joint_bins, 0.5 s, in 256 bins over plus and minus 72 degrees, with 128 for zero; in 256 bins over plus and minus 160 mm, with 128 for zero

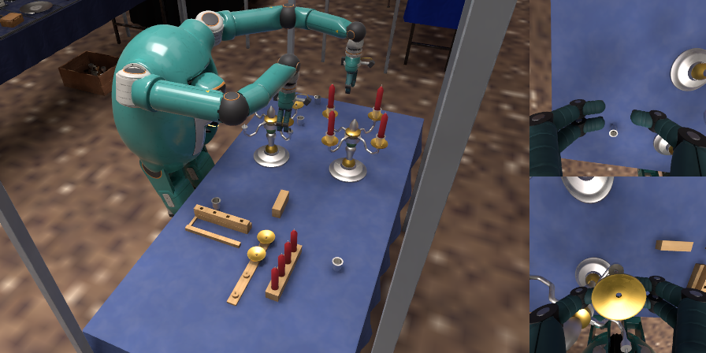R joints 95 23 -72 88 -90 94 -15, 403 52 968, -2 -5 -100, 15 -99 5, 28, tips 0 -23 130, 12 22 131, -12 22 131. L joints 76 65 -60 70 -91 92 -63, 545 389 966, 0 0 -100, 12 -99 0, 30, tips 0 24 129, 12 -23 130, -12 -23 130. Torso joints 487. Base. Camera 858 -1177 1883, -30 69 -66, 92 39 -2

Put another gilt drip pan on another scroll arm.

127 126 126 121 126 126 123 57 128 128 128 128 128 128 128 128 128 128 128 128 128 128 128 128 61 128 128 128 128 128 128 128 128 128 128 128 128 128
